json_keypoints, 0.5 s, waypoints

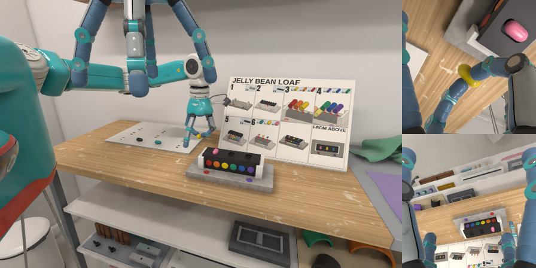R 355 -3 327, 0 0 -100, 0 100 0, 126, tips 0 -73 123, 72 0 123, 0 72 123, -72 0 123. L 462 347 105, -1 0 -100, 77 -63 0, 9, tips 0 11 111, 79 0 120, 0 -11 112, -79 0 120. Base. Camera 381 -248 348, 13 92 -37, 99 -14 -1
{"right": {"points": [355.0, -2.9, 446.6, 354.8, -76.0, 326.6, 354.8, 70.1, 326.6], "thumb": [0.0, -72.6, 123.2], "index": [72.4, 0.0, 123.3], "middle": [0.0, 72.4, 123.3], "ring": [-72.4, 0.0, 123.3]}, "left": {"points": [462.4, 346.5, 224.6, 472.9, 337.4, 104.6, 450.6, 355.6, 104.7], "thumb": [0.0, 11.1, 111.5], "index": [79.0, 0.0, 120.3], "middle": [0.0, -11.1, 111.6], "ring": [-78.7, 0.0, 120.3]}, "base": [0.0, 0.0, 0.000]}

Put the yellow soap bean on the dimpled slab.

{"right": {"points": [354.1, -2.9, 446.8, 353.9, -75.9, 326.8, 353.9, 70.2, 326.8]}, "left": {"points": [539.2, 280.7, 218.6, 548.0, 276.1, 98.6, 530.1, 285.2, 98.7], "thumb": [0.0, 7.9, 109.1], "index": [79.4, 0.0, 120.2], "middle": [0.0, -3.8, 107.5], "ring": [-78.8, 0.0, 120.2]}, "base": [0.3, 0.1, 0.000]}
